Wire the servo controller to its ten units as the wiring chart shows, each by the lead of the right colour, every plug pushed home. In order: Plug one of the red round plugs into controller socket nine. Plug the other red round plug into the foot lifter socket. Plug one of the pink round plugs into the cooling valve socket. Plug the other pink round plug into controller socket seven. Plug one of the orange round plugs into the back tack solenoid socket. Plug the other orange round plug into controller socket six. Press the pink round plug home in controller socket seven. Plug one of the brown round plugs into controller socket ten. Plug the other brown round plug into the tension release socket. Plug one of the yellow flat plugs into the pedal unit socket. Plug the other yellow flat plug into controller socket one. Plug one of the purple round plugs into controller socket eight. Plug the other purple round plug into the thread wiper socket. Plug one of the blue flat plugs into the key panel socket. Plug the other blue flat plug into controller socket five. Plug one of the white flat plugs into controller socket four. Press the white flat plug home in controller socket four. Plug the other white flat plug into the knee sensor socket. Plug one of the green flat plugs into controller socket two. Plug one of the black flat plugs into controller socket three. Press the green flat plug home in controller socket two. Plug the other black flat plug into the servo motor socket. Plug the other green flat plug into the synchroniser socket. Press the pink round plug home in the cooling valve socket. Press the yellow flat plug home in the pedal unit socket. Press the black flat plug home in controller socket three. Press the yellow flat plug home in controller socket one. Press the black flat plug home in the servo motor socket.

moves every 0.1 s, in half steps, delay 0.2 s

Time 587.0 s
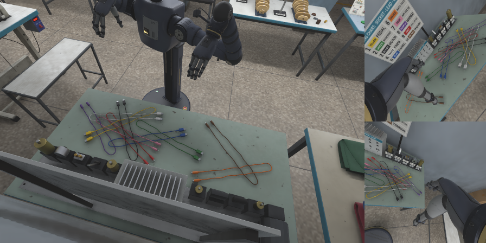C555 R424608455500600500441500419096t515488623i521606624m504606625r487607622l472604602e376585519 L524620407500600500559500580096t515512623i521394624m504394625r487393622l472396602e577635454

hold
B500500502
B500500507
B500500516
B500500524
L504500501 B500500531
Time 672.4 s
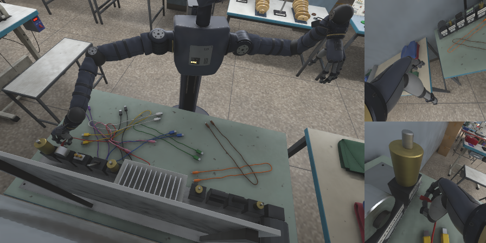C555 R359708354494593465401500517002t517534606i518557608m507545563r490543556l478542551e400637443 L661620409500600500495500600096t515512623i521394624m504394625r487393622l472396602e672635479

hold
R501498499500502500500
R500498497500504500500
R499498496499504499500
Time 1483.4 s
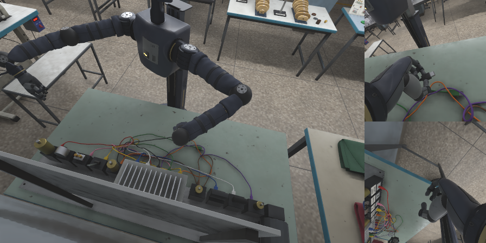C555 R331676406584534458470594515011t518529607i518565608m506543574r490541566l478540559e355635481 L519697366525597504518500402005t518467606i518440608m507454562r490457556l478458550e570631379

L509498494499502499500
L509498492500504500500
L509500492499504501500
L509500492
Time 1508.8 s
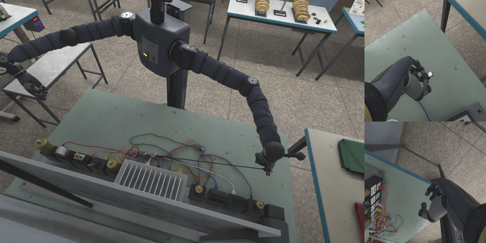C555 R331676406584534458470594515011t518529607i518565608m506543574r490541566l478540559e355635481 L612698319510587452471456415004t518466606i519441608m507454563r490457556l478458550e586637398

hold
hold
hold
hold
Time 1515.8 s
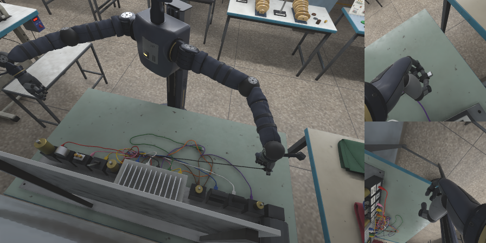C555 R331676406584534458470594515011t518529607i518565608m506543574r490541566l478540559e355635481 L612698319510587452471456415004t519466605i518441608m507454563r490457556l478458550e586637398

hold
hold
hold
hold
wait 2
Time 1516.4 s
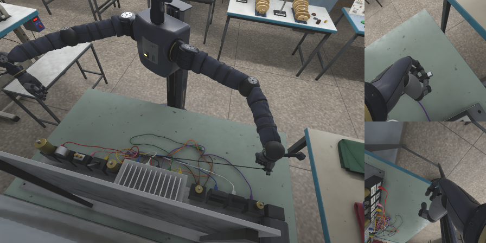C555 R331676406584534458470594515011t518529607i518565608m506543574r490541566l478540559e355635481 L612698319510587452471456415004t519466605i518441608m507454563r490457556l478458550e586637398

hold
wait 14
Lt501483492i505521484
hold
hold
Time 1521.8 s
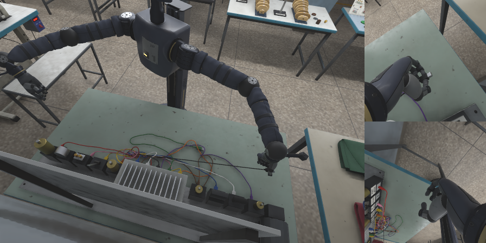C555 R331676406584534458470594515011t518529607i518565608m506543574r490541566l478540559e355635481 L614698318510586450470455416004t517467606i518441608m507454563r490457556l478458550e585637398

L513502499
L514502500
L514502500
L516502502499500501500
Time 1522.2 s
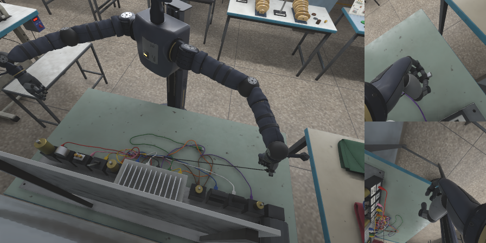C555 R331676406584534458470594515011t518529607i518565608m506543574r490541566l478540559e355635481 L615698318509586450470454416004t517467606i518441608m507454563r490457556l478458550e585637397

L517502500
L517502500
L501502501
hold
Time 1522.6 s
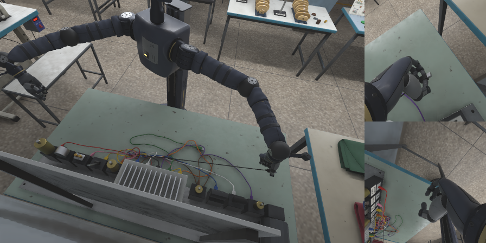C555 R331676406584534458470594515011t518529607i518565608m506543574r490541566l478540559e355635481 L617698318509586449471454416004t516467606i518441608m507454563r490457556l478458550e585637397

hold
hold
hold
hold
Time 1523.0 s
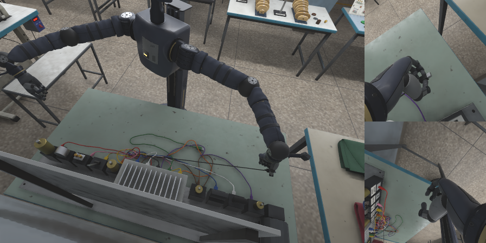C555 R331676406584534458470594515011t518529607i518565608m506543574r490541566l478540559e355635481 L616698318509586449470454416004t516467606i518441608m507454563r490457556l478458550e585637397

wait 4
Lt504482491
hold
hold
hold
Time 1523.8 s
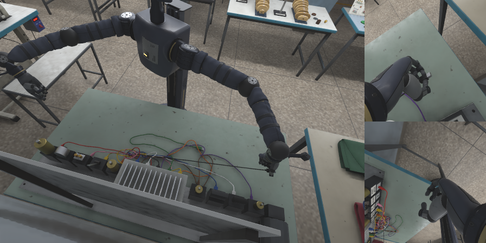C555 R331676406584534458470594515011t518529607i518565608m506543574r490541566l478540559e355635481 L616698318509586449470454416004t517467606i518441608m507454563r490457556l478458550e585637397

hold
hold
hold
hold
hold
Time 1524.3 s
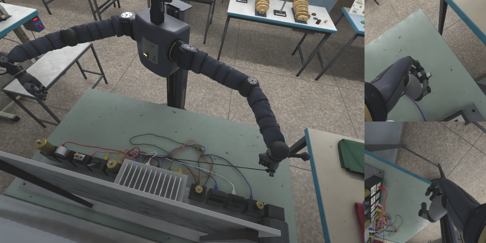C555 R331676406584534458470594515011t518529607i518565608m506543574r490541566l478540559e355635481 L616698318509586449470454416004t517467606i518441608m507454563r490457556l478458550e585637397

hold
hold
hold
hold
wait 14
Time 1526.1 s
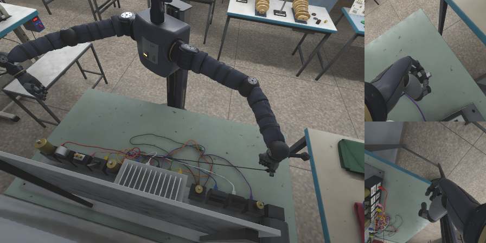C555 R331676406584534458470594515011t518529607i518565608m506543574r490541566l478540559e355635481 L616698318509586449470454416004t518467606i518441608m507454563r490457556l478458550e585637397

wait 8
L503504503501500499500
L499506504503500497500
L493508507506502497500
L487510507509502497500
L483512506511500497500
L479512504513500496500
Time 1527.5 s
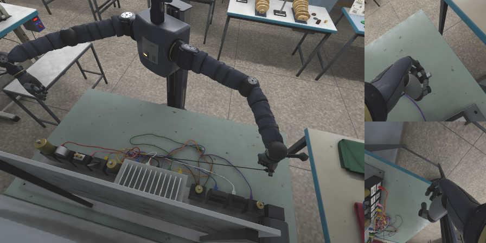C555 R331676406584534458470594515011t518529607i518565608m506543574r490541566l478540559e355635481 L614699319510587452469457415004t518467606i518441608m507454563r490457556l478458550e585636397

L476514504514500494500
L477516506514500494500t503485494i504517488m500500499r500500499
L482516507516500496500t502490497i503513491m500500498
L486516506517500494500t501493498i502510493m500500499
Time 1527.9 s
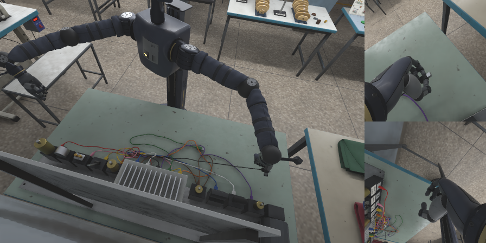C555 R331676406584534458469594515011t518529607i518565608m506543574r490541566l478540559e355635481 L610702320514591460468466412004t518467606i518441608m507454563r490457556l478458550e582635393

R499500501 L489518506517498494500
R500500500 L491518506517498494500
L493516507517498494500
L490516507517498494500
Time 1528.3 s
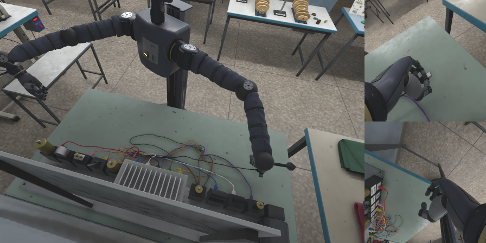C555 R331676406584534458469594515011t518529607i518565608m506543574r490541566l478540559e355635481 L607706322518594471467478408006t519469608i518442607m507454562r490457555l478458550e577634386

L490516507517498494500t500491496m500500501
L490518504516498496500
L491516503513498496500
L494514503510500496500
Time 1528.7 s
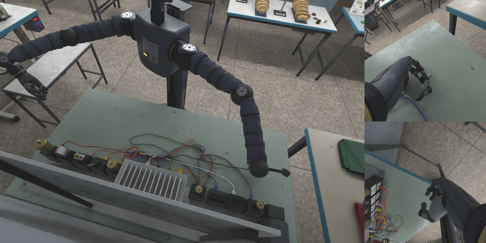C555 R331676406584534458469594515011t518529607i518565608m506543574r490541566l478540559e355635481 L606710324522596484468491406006t519469608i518442607m507454562r490457555l478458550e570634378

L496510504509500497500e480516486
L497506503507500499500e486516489
L499504501
hold
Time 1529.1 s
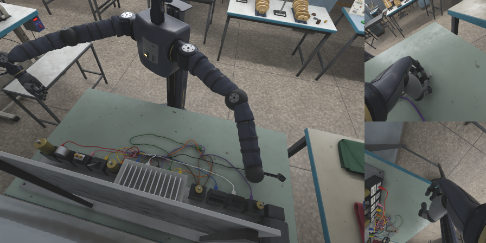C555 R331676406584534458469594515011t518529607i518565608m506543574r490541566l478540559e355635481 L605713325524597491468499405006t519469608i518442607m507454563r490457555l478458550e565636375

hold
hold
hold
L500504500
L500506500t500490495i502509495
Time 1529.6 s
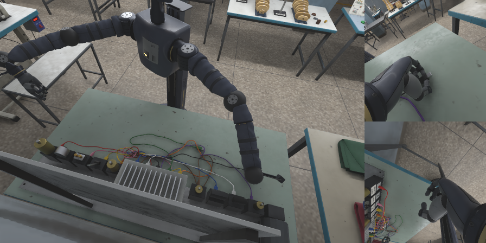C555 R331676406584534458469594515011t518529607i518565608m506543574r490541566l478540559e355635481 L604713325524597492468500405006t519469608i518442607m507454563r490457555l478458550e565636375

L500506500
L500504500
L500504500
L500504500
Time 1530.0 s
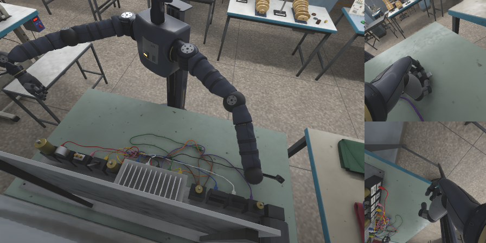C555 R331676406584534458469594515011t518529607i518565608m506543574r490541566l478540559e355635481 L604714325524597492468500405006t519468607i519441607m507454563r490457555l478458550e564637374

L500506500
L500506500
L500500500t501489495i502511494r499500500
Lt500487494i502512493
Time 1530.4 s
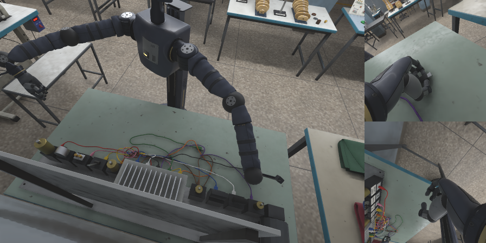C555 R331676406584534458470594515011t518529607i518565608m506543574r490541566l478540559e355635481 L604715325524597492468500405005t519468607i519441607m507454563r490457555l478458550e563638374

L500500500
hold
hold
hold
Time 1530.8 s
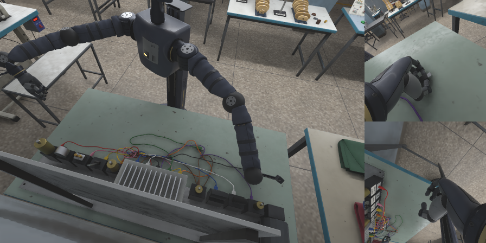C555 R331676406584534458469594515011t518529607i518565608m506543574r490541566l478540559e355635481 L604715325524597492468500405005t519468607i519441607m507454563r489457555l478458550e564638374

Lt501489495i502511494
Lt500495498i501505498
L500498500t500501500i500499500
Lt500502500i500498500
L500500500t500503500i500497500
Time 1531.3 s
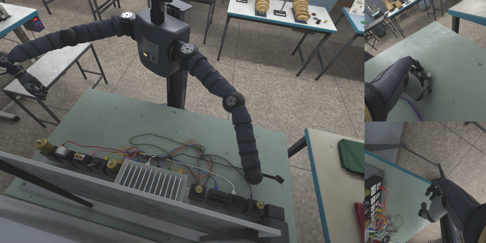C555 R331676406584534458469594515011t518529607i518565608m506543574r490541566l478540559e355635481 L604715325524597492468500405006t519468607i519441608m507454563r489457555l478458550e564637374

Lt500504500i500497500
Lt499504500i499495500m500501504r500502504l500502503
Lt499501499m500501506r500501504l500501503
Lm500500506r500502507l501502506
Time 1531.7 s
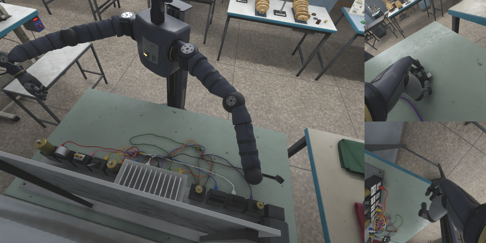C555 R331676406584534458469594515011t518529607i518565608m506543574r490541566l478540559e355635481 L604715325524597492468500405012t519472607i519437608m507454563r489457556l478458550e564637374

Lm500500506l501501503
Lm500501505r500500503
L500498500m500501504r500500502l500500502
L500496500r500500502
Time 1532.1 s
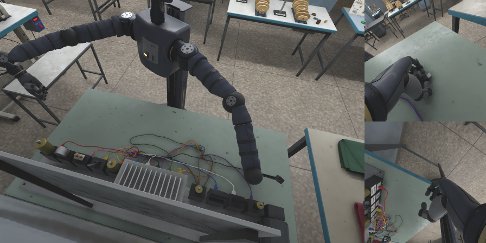C555 R331676406584534458469594515011t518529607i518565608m506543574r490541566l478540559e355635481 L604715325524597492468500405013t518473606i518434608m507455571r490460563l478460556e564637374

L497496500500496500500
L494496500500494500500r500500502l500500502
L493498501500492500500
L491498503500490500500l501500501
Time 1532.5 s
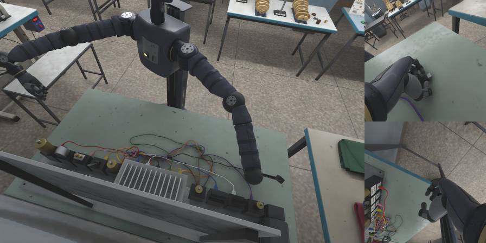C555 R331676406584534458469594515011t518529607i518565608m506543574r490541566l478540559e355635481 L604714324525597492470500405013t518473606i518434608m507456574r490459565l478460558e563638374

L491498503500490500500
L494498503500492500500
hold
hold
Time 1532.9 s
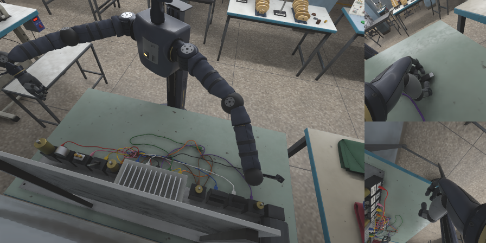C555 R331676406584534458469594515011t518529607i518565608m506543574r490541566l478540559e355635481 L602714325525597494476500403013t518473606i518434608m507456574r490459566l479461559e562638373

hold
L497500500
hold
L496500499500498500500
L496502501
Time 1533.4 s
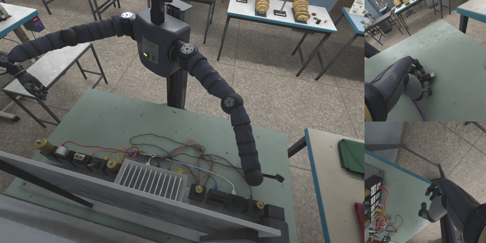C555 R331676406584534458469594515011t518529607i518565608m506543574r490541566l478540559e355635481 L602714325525597494477500403013t518473606i518434608m507456574r490459566l479460559e562638373

L496504501
L499504501
L500506500
hold
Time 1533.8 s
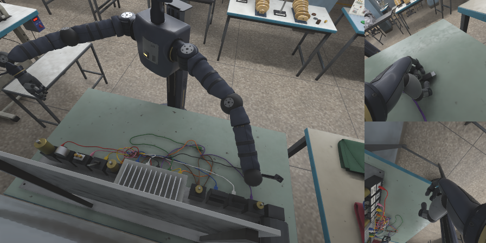C555 R331676406584534458469594515011t518529607i518565608m506543574r490541566l478540559e355635481 L601715325525597494478500402013t518473606i518434608m507456574r490459566l479460559e561639373

L500504500
L500504500
L500500500t499500500
hold
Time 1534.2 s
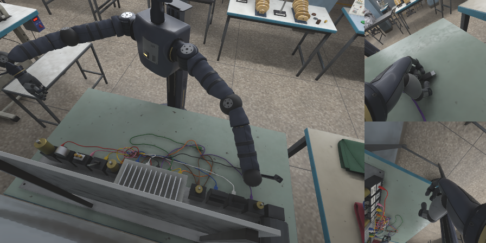C555 R331676406584534458470594515011t518529607i518565608m506543574r490541566l478540559e355635481 L601715325525597494478500402013t518473606i518434608m507456574r490459566l479460559e561639372

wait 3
Lt500500501
Lt500499501i500502500
Lt500495500i500505500
hold
Li500505500
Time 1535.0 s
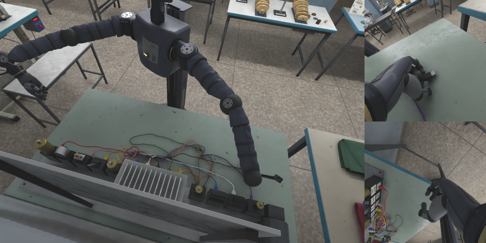C555 R331676406584534458470594515011t518529607i518565608m506543574r490541566l478540559e355635481 L601715325525597494478500402012t517472607i518435608m507456574r490459566l479460559e561639372

Lt500498500i500505500
Lt501499499i501504498r500500499
Lt501491495i502510494m500500497r500500497l500500498
Lt502486492i503513491
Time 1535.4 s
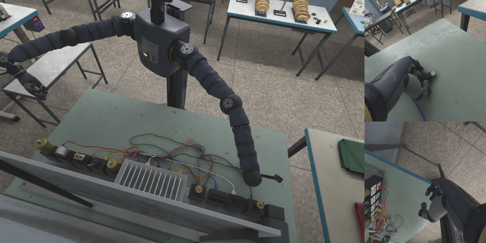C555 R331676406584534458470594515011t518529607i518565608m506543574r490541566l478540559e355635481 L601715325525597494478500402006t517469606i518440608m507456574r490459566l479461559e561639372

L501500501t501491496i502509495m500500497r500500497l501500497
L501502501t500494497i501507496m500500497r500500497
Lm500500497l501500498
Lm500500497r500500497l500500498
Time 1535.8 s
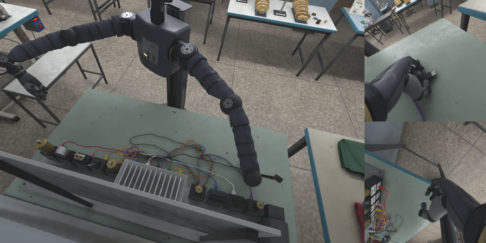C555 R331676406584534458470594515011t518529607i518565608m506543574r490541566l478540559e355635481 L601715325525597494478500402005t518468606i519440608m507456570r490460562l479460556e561639372

Lt500492496i501509495m500500497l500500498
Lt500490495i502511494m500500497r500499497l500500498
Lt501488494i503513493m500500497r500499497l500499498
Lt501486492i503515491m500500497l500499498
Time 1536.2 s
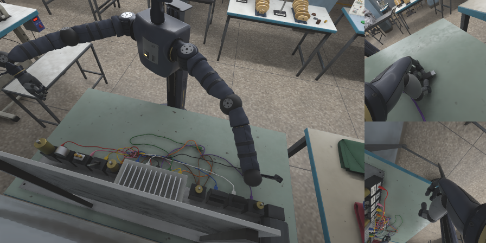C555 R331676406584534458470594515011t518529607i518565608m506543574r490541566l478540559e355635481 L601715325525597494478500402005t518468606i518440607m507456566r490459559l479460554e561639372

Lt501485491i502516490m500499498r500499498
Lt501486493i501515491l500499499
Lt501485492i501516490r500499499
Lt502485491r500499499
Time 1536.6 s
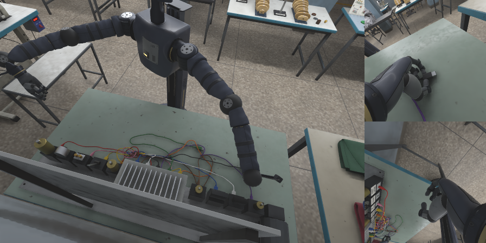C555 R331676406584534458470594515011t518529607i518565608m506543574r490541566l478540559e355635481 L601715325525597494478500402005t518467606i519440608m507455563r490458557l478459551e561639372

hold
hold
hold
R509498497500496503500t499494500i499506500 L501500499
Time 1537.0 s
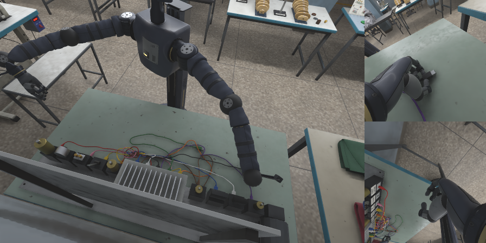C555 R331676406584534458470594515011t518529607i518565608m506543574r490541566l478540559e355635481 L601715325525597494478500402005t519467606i518440608m507455563r490457556l478459551e561639372

R520496494499492507500t498488501i498514501 L501496499497502500500
R531494492499488510500t497484509i498518510 L501492499494504500500t500486492i503515491
R538492490499484513500t497485511 L504488499493504501500t499491495i502511494m500499499r500499499l500499499
R550490488497478517500i499507507 L504486499491504503500t499495497i501507496
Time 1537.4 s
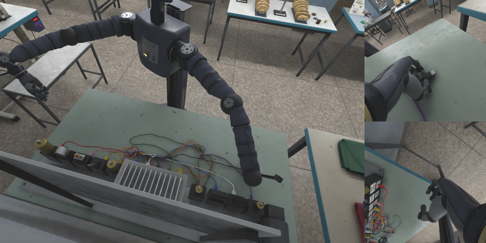C555 R335675405585537463465593513029t516517610i516579612m506543574r490541566l478540559e353635484 L601715325525596492477498403005t519467606i519440608m507455563r490457556l478459551e563638374

R557490486497476520500t498496504i500503503 L504484496490506504500
R562488486497474520500t499499501 L504482496489506503500
R564486485497474520500t502499500 L506482497489504503500
R564488485497474520500 L506482497487504504500
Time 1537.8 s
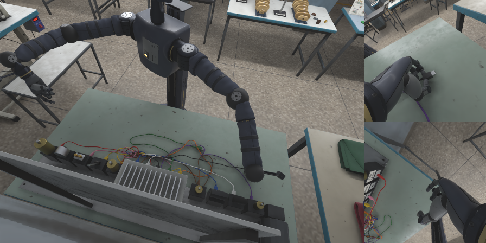C555 R346674403584548477451587503042t513508619i515586620m506543574r490541566l478540559e352634487 L602711324523596484473491404005t518467606i518440608m507454562r490457555l478458550e570634378

R562490483497474520500 L507482496487504504500
R561490485497474520500 L509484497487504504500
R561488485498474521500 L509484497487504504500
R562488483498474521500 L507484496487504504500
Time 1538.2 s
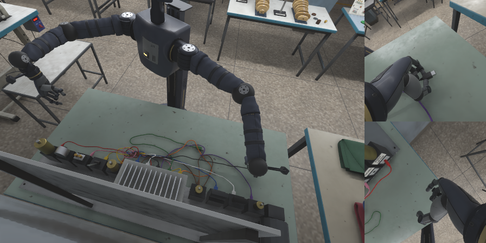C555 R360672400579560491439579491043t516507618i515587620m506543574r490541566l478540559e352631486 L604707323519595475471481406005t518467606i518440608m507454562r490457555l478458550e576633385

R565490483497474520500 L506484494486504506500
R564492485497474520500 L507484496486504506500
R562490486497474520500 L507484499487504504500
R561490485497474520500 L506486500489502503500
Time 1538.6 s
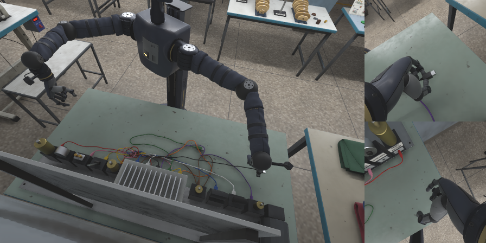C555 R373670397569572505431568477043t516507618i515587620m506543574r490541566l478540559e354628482 L605704321515593465469471410005t518467606i518440608m507454562r490457555l478458550e581633391

R561490485497474520500 L504486499490502501500
R562490483497474520500 L503490497493502501500
R564492482496474518500 L503494497494502503500
R561494479493472516500 L501498499
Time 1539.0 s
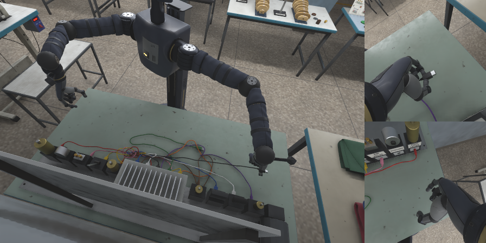C555 R386668395556582515427557462043t516507618i515587620m506543574r490541566l478540559e357624476 L606701321513590458468464412005t518467606i518440608m507454562r490457555l478458550e584633395

R557500475491470511500
R551504472490470507500
R544508471490470504500
R541510468489470503500
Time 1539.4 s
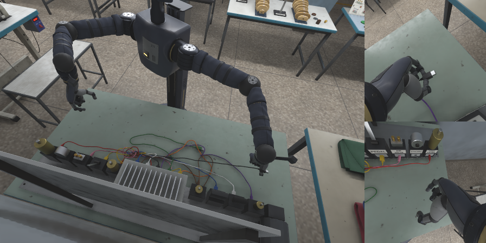C555 R397668390544587521433547443043t516507618i515587620m506543574r490541566l478540559e362622469 L606701320512590457468463413005t518467606i518440608m507454562r490457555l478458550e584633396

R544512465489470503500
R544510465489470503500
R541510465489470503500
R540510466487470504500
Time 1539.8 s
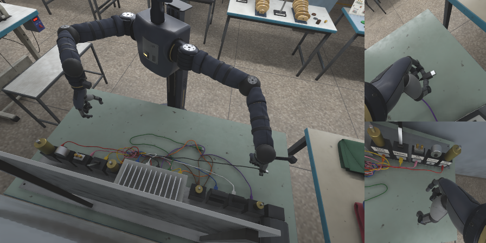C555 R406671382537590523447541426043t516507618i515587620m506543574r490541566l478540559e366624462 L606701320512590457468463413005t518467606i518440608m507454562r490457555l478458550e584633396

R540512466487470504500
R540512466489470503500
R543512466489470503500
R543510466489470506500
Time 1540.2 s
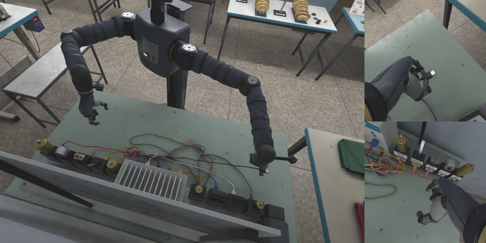C555 R415673375529593523464533413043t516507618i515587620m506543574r490541566l478540559e371627457 L606701320512590457468463413005t518467606i518440608m507454562r490457555l478458550e584633396

R544508468489470506500
R544510468487470504500
R545512466487472504500
R550516462489472506500
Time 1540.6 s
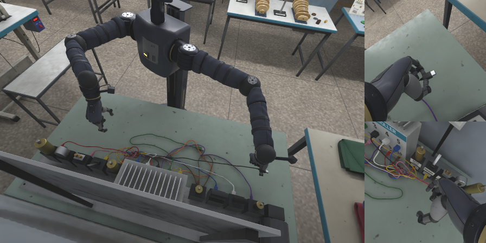C555 R424676368520596521484524404043t516507618i515587620m506543574r490541566l478540559e377629451 L606701320512590457468463413005t518467606i518440608m507454562r490457555l478458550e584633396

R554520458490474504500
R553522459494484503500
R543524466496494501500
R531520475
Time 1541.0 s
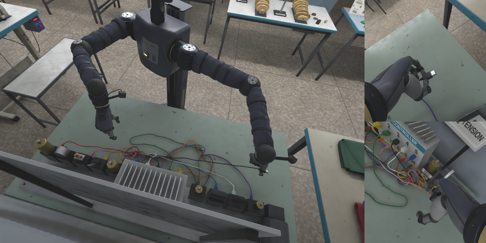C555 R435680359514597518501518402043t516507618i515587620m506543574r490541566l478540559e387632444 L606701320512590457468463413005t518467606i518440608m507454562r490457555l478458550e584633396

R521514485
R511506492500500500500
hold
hold
